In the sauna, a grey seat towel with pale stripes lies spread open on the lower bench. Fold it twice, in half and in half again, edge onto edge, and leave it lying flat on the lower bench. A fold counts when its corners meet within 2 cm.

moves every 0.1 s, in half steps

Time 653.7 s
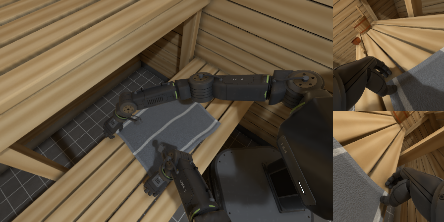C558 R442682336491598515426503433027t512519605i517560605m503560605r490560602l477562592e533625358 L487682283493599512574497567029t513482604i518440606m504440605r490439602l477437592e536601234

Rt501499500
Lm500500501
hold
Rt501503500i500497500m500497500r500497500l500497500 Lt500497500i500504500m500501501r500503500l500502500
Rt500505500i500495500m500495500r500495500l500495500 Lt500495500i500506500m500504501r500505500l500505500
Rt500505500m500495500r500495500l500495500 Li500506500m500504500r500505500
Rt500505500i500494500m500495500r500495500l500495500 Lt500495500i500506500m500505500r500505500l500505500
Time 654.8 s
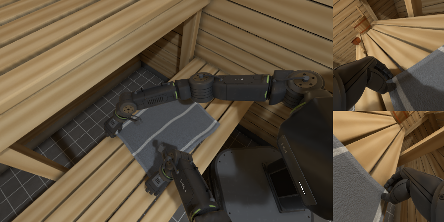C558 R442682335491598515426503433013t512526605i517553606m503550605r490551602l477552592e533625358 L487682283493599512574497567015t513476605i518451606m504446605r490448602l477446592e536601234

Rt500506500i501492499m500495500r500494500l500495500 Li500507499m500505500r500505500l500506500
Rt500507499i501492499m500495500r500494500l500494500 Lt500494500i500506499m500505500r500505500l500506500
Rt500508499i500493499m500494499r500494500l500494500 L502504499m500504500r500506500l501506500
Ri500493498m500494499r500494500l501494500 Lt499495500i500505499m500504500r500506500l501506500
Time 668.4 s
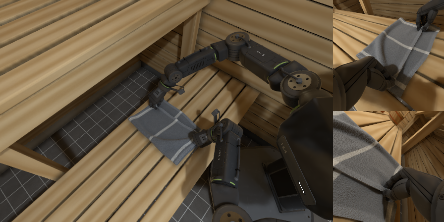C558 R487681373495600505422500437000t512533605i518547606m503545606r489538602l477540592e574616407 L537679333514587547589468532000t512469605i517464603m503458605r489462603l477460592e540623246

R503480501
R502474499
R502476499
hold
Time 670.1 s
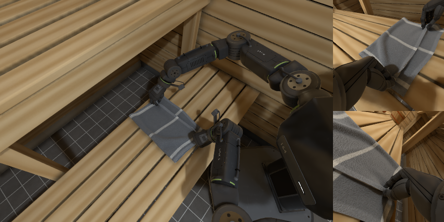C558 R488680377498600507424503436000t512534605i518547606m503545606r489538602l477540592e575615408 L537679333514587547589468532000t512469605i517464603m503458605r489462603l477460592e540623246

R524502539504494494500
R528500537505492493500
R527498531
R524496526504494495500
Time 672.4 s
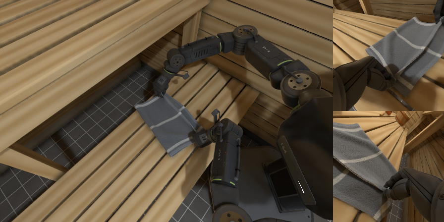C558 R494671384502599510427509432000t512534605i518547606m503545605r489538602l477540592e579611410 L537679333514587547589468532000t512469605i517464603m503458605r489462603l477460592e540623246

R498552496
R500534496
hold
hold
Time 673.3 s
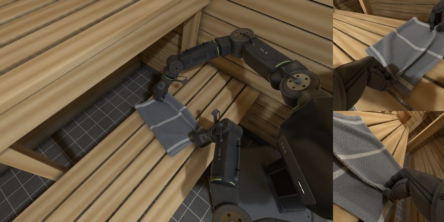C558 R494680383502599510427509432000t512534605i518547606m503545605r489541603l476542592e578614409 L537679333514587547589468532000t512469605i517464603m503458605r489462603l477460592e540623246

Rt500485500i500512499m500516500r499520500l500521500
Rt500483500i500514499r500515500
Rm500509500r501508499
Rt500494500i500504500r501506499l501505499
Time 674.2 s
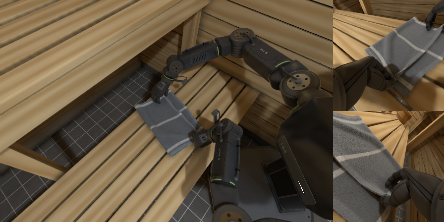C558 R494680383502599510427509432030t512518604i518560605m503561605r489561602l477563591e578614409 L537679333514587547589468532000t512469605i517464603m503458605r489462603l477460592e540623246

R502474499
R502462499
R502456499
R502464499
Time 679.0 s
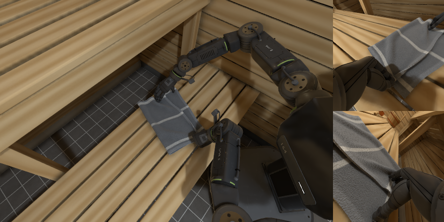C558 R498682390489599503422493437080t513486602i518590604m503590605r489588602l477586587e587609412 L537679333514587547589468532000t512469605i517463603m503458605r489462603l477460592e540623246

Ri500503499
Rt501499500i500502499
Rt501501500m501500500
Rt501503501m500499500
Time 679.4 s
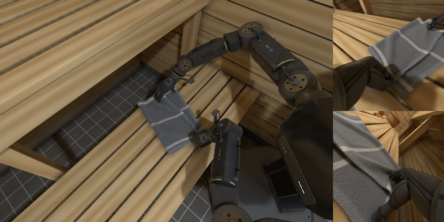C558 R499682390489599502422493437080t513485601i518591603m504590605r489588602l476586587e587609412 L537679333514587547589468532000t512469605i517463603m503458605r489462603l477460592e540623246

Rt501504501i500498501
Rt501505502i500497502
Rt501506502
Rt501506502m500499500
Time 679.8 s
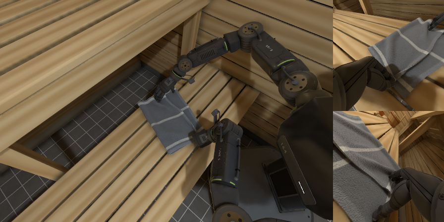C558 R499682390489599503422493437080t514488602i518589604m503589605r489588602l476586587e587609412 L537679333514587547589468532000t512469605i517463603m503458605r489462603l477460592e540623246

Rt501506501
Rt502506501
hold
Rt502504501
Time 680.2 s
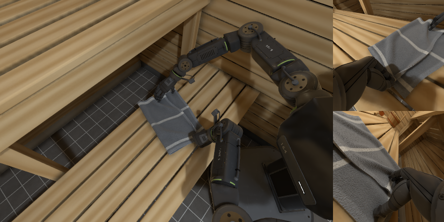C558 R499682390489599503422493437080t515492603i518589604m503589605r489588602l476586587e587609412 L537679333514587547589468532000t512469605i517463603m503458605r489462603l477460592e540623246

Rt502504501
Rt501505501
Rt501506501
Rt501505501
R502498499500500500500t501505502i500498501m500498501l500499501
R502494499t499512502i500491501m500493500r500494500l500495503
R501488497t498516501i500485501m500488500r500489500l500490504
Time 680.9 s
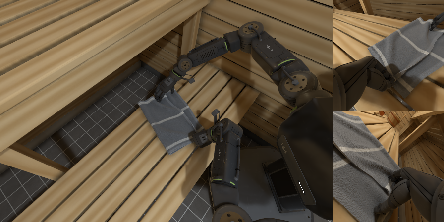C558 R499682390490599503422494437072t514499605i518583606m503585605r489585602l476583588e587609412 L537679333514587547589468532000t512469605i517463603m503458605r489462603l477460592e540623246

R500484496t498513500m500488500r500488500
R496482493500498500500t499509499i500489499m500488500r500489500l500492503
R495486491502496499500t499509500i500489500m500488500r500488500l500490501
R495490491504496498500t500509500i500488500m500488500r500488500l500487501
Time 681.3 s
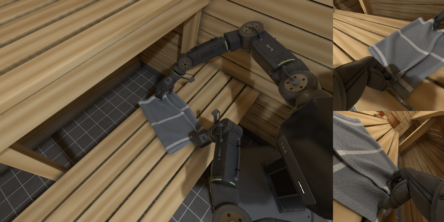C558 R498680389490599503423494436043t513512605i518568605m503569605r489570602l477570592e587608413 L537679333514587547589468532000t512469605i517463603m503458605r489462603l477460592e540623246

R496494488505496497500t500503500i500495500m500490500r500489500
R497494490505496497500t500502500i500495500m500495500r500495500l500496500
R496496488505496497500t500499500i500499500m500499500r500496500l500498500
R495496491505494497500t500505499i500496500m500500499r500495500l501496500
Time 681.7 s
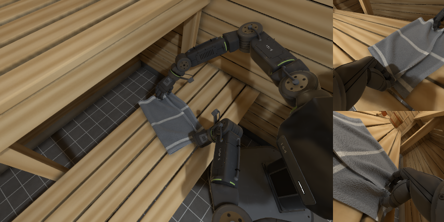C558 R497679388491599505424497435034t513515605i518562605m503562605r489562602l476563592e586609412 L537679333514587547589468532000t512469605i517463603m503458605r489462603l477460592e540623246

R495496489t500502500i500499500m500498500r500499500l500499500
R495496489504494498500t500503500i500498500m500499500r500496500l500496500
R497498490504496498500t500508499i500496499m500497500r500496500l500496500
R499500494t500502500i500499500m500500501r500499500l500499500
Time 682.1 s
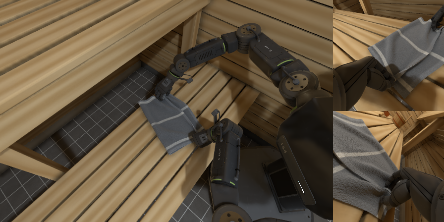C558 R497679386492599507426499433026t513521604i518558605m503560605r489557602l477558592e584610412 L537679333514587547589468532000t512469605i517463603m503458605r489462603l477460592e540623246

R501504497t500499500i500501500r500503500l500504500
R501506497
R502508499m500500499
R500510500
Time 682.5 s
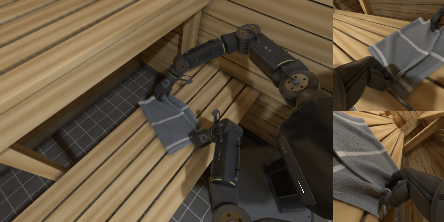C558 R497680386493599508426500432029t513518604i518560605m503561605r489561602l476563592e584611412 L537679333514587547589468532000t512469605i517463603m503458605r489462603l477460592e540623246

R500510500
R502508499
R502506499
hold
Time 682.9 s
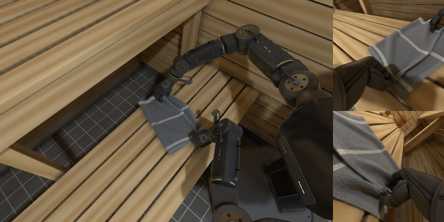C558 R497681386492599508426500432030t513518604i518560605m503561605r489561602l476563592e584611411 L537679333514587547589468532000t512469605i517463603m503458605r489462603l477460592e540623246

hold
hold
R504502498496500505500m500500501
R504504500491502509500
R504504500491502509500i500501501
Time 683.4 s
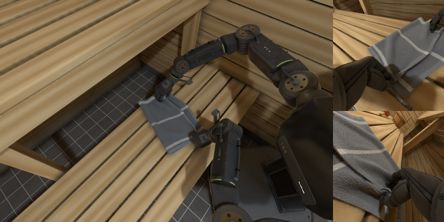C558 R497682386492599507426498433029t513518604i518560605m503561605r489561602l476563592e584611412 L537679333514587547589468532000t512469605i517463603m503458605r489462603l477460592e540623246

hold
hold
hold
hold
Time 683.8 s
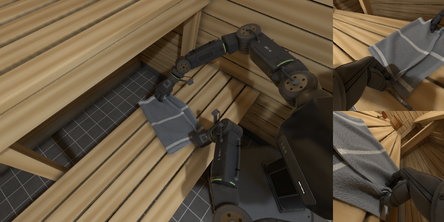C558 R497682386488599503426493433029t512518604i518560606m503561606r489561602l476563592e585611412 L537679333514587547589468532000t512469605i517463603m503458605r489462603l477460592e540623246

Rt500497500i500504500m500502500r500503500l500502500
R503502501t500490501i500510500m500509500r500508500l500508500
R505502502t500482500i500518499m500517499r500514500l501511500
R506502504t501475499i500525498m500523499r500517500l501513498
R507502505t501475497i500523497m500522498r500513499l501509498
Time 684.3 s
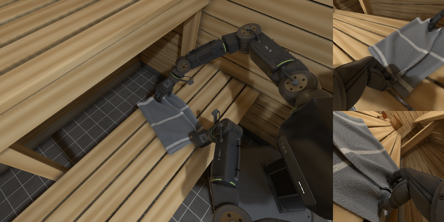C558 R497682387488599503426493433058t512505605i517576605m503576605r489574603l477575592e585610412 L537679333514587547589468532000t512469605i517463603m503458605r489462603l477460592e540623246

R507502505t502480497i500517497m500511499l500507497
R507500505t502488497m500499500
R509500504502500499500t501500500i500499501m500497501r500499500l499502499
R509500504t500514503i500488503m500496501r500497500l500499501
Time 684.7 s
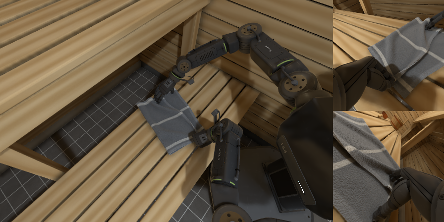C558 R498682387489599504426494433080t513487602i517592603m503585605r489581602l477581589e586610412 L537679333514587547589468532000t512469605i517463603m503458605r489462603l477460592e540623246

R507502505t500522504i500484504m500496501
R507502505t501523503i500485503m500495501
R507502505t501518501
R507504505t501513500i500493500l500499500
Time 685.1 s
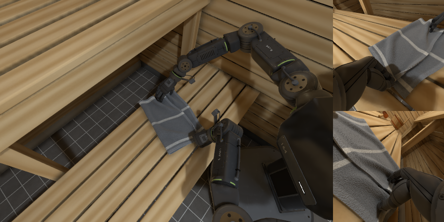C558 R499682388489599504426495433060t512506606i517578606m503580606r489578602l477580590e586609412 L537679333514587547589468532000t512469605i517463603m503458605r489462603l477460592e540623246

R507504505t501508500m500499500r500498500l500498501
R507504505499500498500t501503500m500498500r500496500l500497501
Rt501500500r500495500l500496501
Rt501498500r500496500l500496501
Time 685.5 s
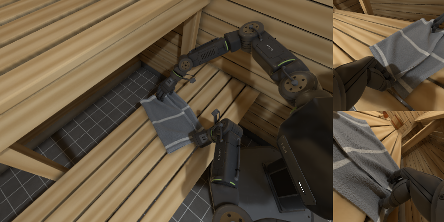C558 R500682389489599504426495433052t512512605i517575606m503578606r489575602l477576591e587609413 L537679333514587547589468532000t512469605i517463603m503458605r489462603l477460592e540623246

Rt501496499r500497500l500497501
Rm500499499r500497500l500498500
Rt501496499l500498500
Rm500498500r500497500l500498500
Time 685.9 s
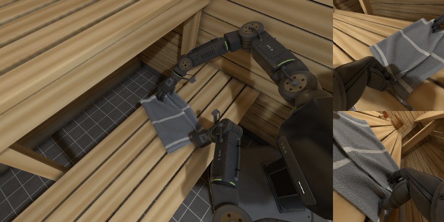C558 R500682389490599504426495433053t512510605i517575606m503578605r489571602l477573592e587609413 L537679333514587547589468532000t512469605i517463603m503458605r489462603l477460592e540623246

R502498499i500497499m500498500l500498500
R501496497506502495500
R500496496512502487500m500498500
R499496494516504483500t501500500i500497500m500498500r500498500l500498500
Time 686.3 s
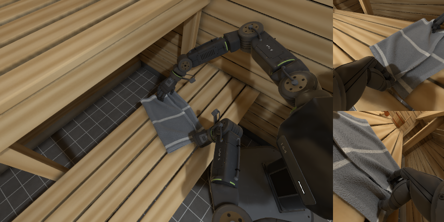C558 R500682389493600507425499434054t512508604i517573605m503575605r489569602l477570592e587609412 L537679333514587547589468532000t512469605i517463603m503458605r489462603l477460592e540623246

R497494495517504485500
R499496498512502489500
R502498499508502494500m500498500
R502500499
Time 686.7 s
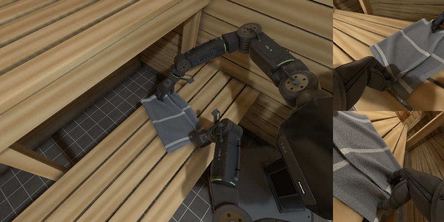C558 R500681389499599513425508435052t513508604i517573605m503574605r489567602l477569592e585610412 L537679333514587547589468532000t512469605i517463603m503458605r489462603l477460592e540623246

Rr500499500
Rl500499500
Ri500498500
hold
R503502501496498505500
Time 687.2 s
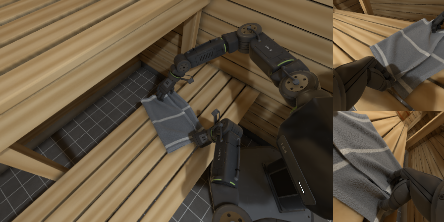C558 R500681389499599513424508435052t513508604i517572605m503573605r489566602l477568592e585610412 L537679333514587547589468532000t512469605i517463603m503458605r489462603l477460592e540623246

R504502503489496510500
R506506504485496514500t500501500
R505506504486496516500
R504506503488498513500
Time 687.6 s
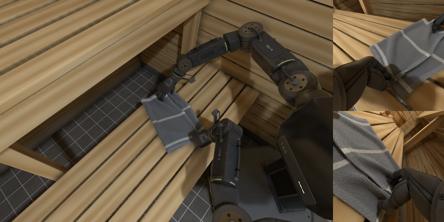C558 R500682389492599506426498433051t513509604i517572605m503573605r489566602l477568592e586609412 L537679333514587547589468532000t512469605i517463603m503458605r489462603l477460592e540623246

Ri500498500
hold
hold
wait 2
Rt499499501i500500501m500501501r500501501l500502500
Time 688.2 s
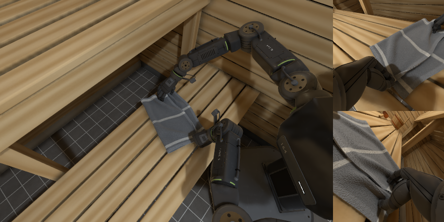C558 R500682389490599504426495433050t513509604i517572605m503573605r489566602l477568592e587609413 L537679333514587547589468532000t512469605i517463603m503458605r489462603l477460592e540623246

Rt499491501i500506501m500507501r500509501l500508499
Rt500483500i500515500m500514501r500520501l500517495
Rt500482499i501516499m500515500r500519500l500518494
Rt501484497i501513497m500513499
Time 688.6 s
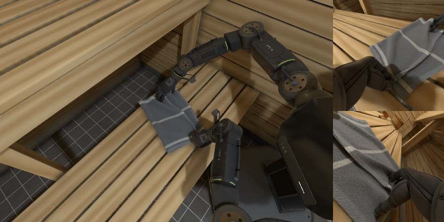C558 R500682389490599504426495433080t512494604i518587605m503587606r489585603l477586587e587609413 L537679333514587547589468532000t512469605i517463603m503458605r489462603l477460592e540623246

Rt501489496i501507497m500509498r500507499
Ri500505498
hold
Rt500499500i500505498
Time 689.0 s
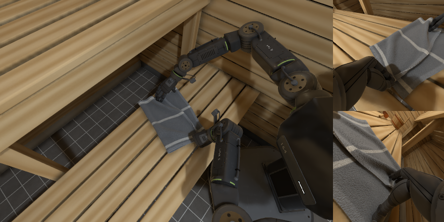C558 R500682389490599504426495433080t513485601i518590604m503593604r489590602l477588585e587609413 L537679333514587547589468532000t512469605i517463603m503458605r489462603l477460592e540623246

Rm501500500
R500500500t500502501
Rt500503501i500501499m500499501
Rt500504502m500498501
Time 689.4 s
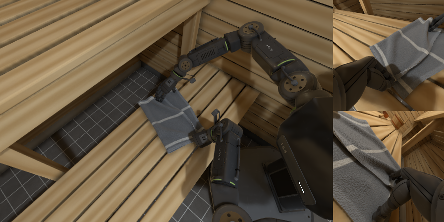C558 R500682389490599504426495433080t513486602i518591603m504593604r489590602l477588585e587609413 L537679333514587547589468532000t512469605i517463603m503458605r489462603l477460592e540623246

Rm500497501
Rt500504502i500501500
Rm500497501
Rt500504502
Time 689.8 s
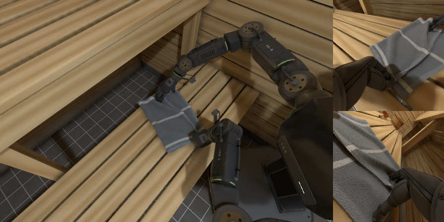C558 R500682389490599504426495433080t513488603i518591603m504591605r489590602l477588585e587609413 L537679333514587547589468532000t512469605i517463603m503458605r489462603l477460592e540623246

Rm500497500
R502502499t500504501i500499500m500497500
hold
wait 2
Ri501499501
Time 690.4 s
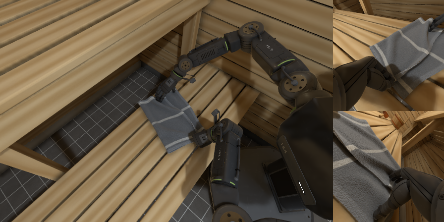C558 R500682389490599504426495433080t512489603i518590603m504589605r489590602l477588585e587609413 L537679333514587547589468532000t512469605i517463603m503458605r489462603l477460592e540623246

hold
hold
Ri500498500
Rt501504501
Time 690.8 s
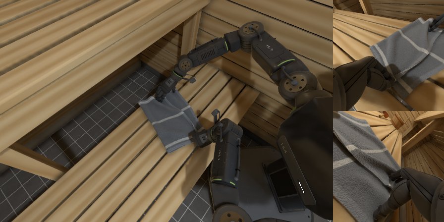C558 R500682389490599504426495433080t512490603i518589604m504589605r489590602l477588585e587609413 L537679333514587547589468532000t512469605i517463603m503458605r489462603l477460592e540623246

hold
Rt501504501
Rt501504501i500499500m499500500
Rt501504501i500497501
Ri500495502m499500501
R502490499t501504501i500493502
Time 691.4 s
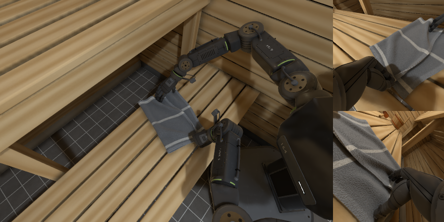C558 R500682389490599504426495433080t513491603i518587604m503589606r489590602l477588585e587609413 L537679333514587547589468532000t512469605i517463603m503458605r489462603l477460592e540623246

R502474499t501504501i499493502
R498462496502500499500t501504501i499493502
R493456490507500496500t500499500i500497501
R492462488506502495500t500496499i500505499m501500499
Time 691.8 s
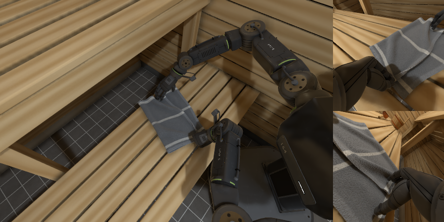C558 R500678389491599505426496433077t513494604i517580606m503589606r489590602l477588585e588607413 L537679333514587547589468532000t512469605i517463603m503458605r489462603l477460592e540623246

R493474490t499495499i501508498
R495486496m501501499
R499494498502500499500i500504499
hold
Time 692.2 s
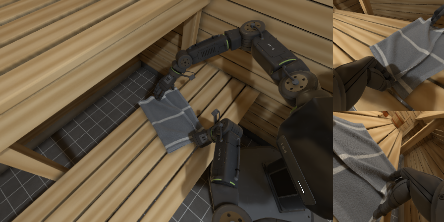C558 R499675388493599507425499434080t512489603i518589604m504590605r489590602l477588585e587607413 L537679333514587547589468532000t512469605i517463603m503458605r489462603l477460592e540623246

hold
hold
R498496496t500505501i500495501m500494500r500494500l500496502
R497496495502500499500t500511501i500489501m500488500r500489500l500491504
R494494492t500512501i500488501m500487500r500489500l500492504
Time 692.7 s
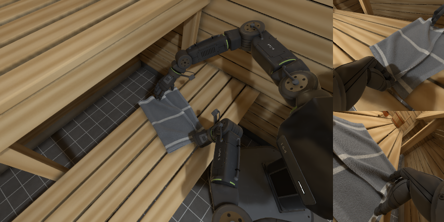C558 R499675388493599508425500434072t513497604i517581605m504582605r489582603l477582588e587607413 L537679333514587547589468532000t512469605i517463603m503458605r489462603l477460592e540623246

R494494492t500513500i500488500m500487500r500489500
R494494492502500499500t500512500i500489500m500488500r500489500l500493503
R495494494t500512500i500489500m500488500r500489500l500488502
R495496494504500498500t500511500i500489500m500489500r500489500l500485501
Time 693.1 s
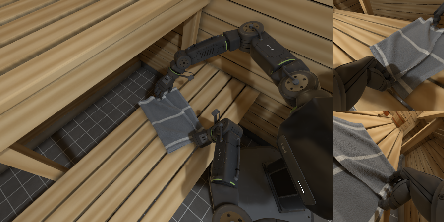C558 R497675387494599509425501434047t513509605i517569605m504569605r489571603l477574592e586608412 L537679333514587547589468532000t512469605i517463603m503458605r489462603l477460592e540623246

R495494491t500505500i500499500m500499500r500493500l500492500
R494494492t500499500i500499500m500499500r500499500l500501500
R494494492501500497500t500502500i500497500m500498500r500497500l500498500
R494494492t500504500m500497500
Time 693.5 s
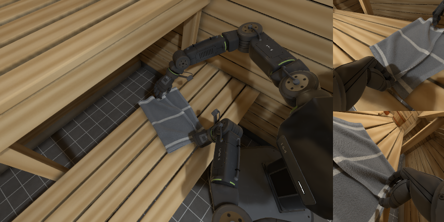C558 R496674386495599510425502434036t513514605i517563606m504563605r489564603l477566592e585609412 L537679333514587547589468532000t512469605i517463603m503458605r489462603l477460592e540623246

R495496494t500501500i500498500l500499500
R497496495502500499500t500503500i500498500l500499500
Rt500501500i501500500m500499500
hold
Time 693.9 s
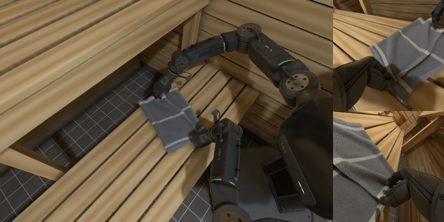C558 R496674385496599510425503434032t513517605i518561606m504562605r489562603l477564592e584610412 L537679333514587547589468532000t512469605i517463603m503458605r489462603l477460592e540623246

hold
hold
R503510505498502501500i499500500
R505522511497502504500
R505534511
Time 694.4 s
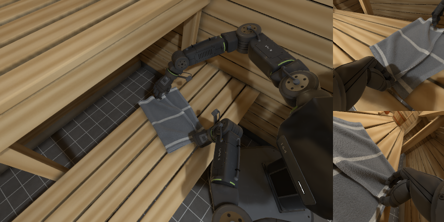C558 R496675386495599510425503434031t513517605i518562606m504562605r489562603l477564592e584610412 L537679333514587547589468532000t512469605i517463603m503458605r489462603l477460592e540623246

R505536506
R503532501
R502524499
hold
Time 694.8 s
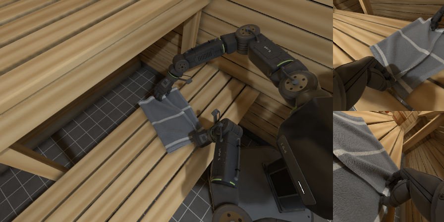C558 R496680387494599509425502434031t513517605i517562606m504562605r489562603l477564592e584611411 L537679333514587547589468532000t512469605i517463603m503458605r489462603l477460592e540623246

R502506499
hold
hold
hold
R501500497t500505500i500494500m500495500r500494500l500495500
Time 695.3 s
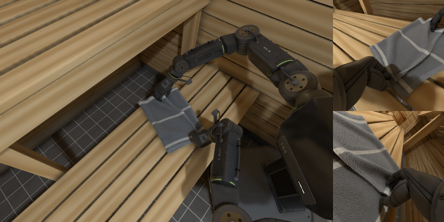C558 R496681387494599509425501434031t513517605i517562606m504561605r489562603l477564592e583612411 L537679333514587547589468532000t512469605i517463603m503458605r489462603l477460592e540623246

R497500495
R495500494t500505500i500494500r500494500l500495500
R494498492t500505500i500493500m500495500r500494499l500495500
R494500492t500504500i500494500m500496500r500494500l500495500
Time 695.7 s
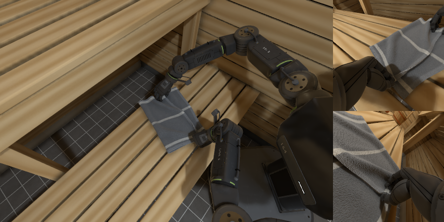C558 R495681386494599509425501434018t513524605i517554606m504555605r489554602l476557592e583612411 L537679333514587547589468532000t512469605i517463603m503458605r489462603l477460592e540623246

R494500492t500504500i500493500m500496501r500494500l501495500
R494500492t500505500i500493499m500496500r500495500l501495500
R495500494t500505500i500493499m500495500r500494500l500495500
R495500494t500505500i500493500m500495500r500494500l500495500
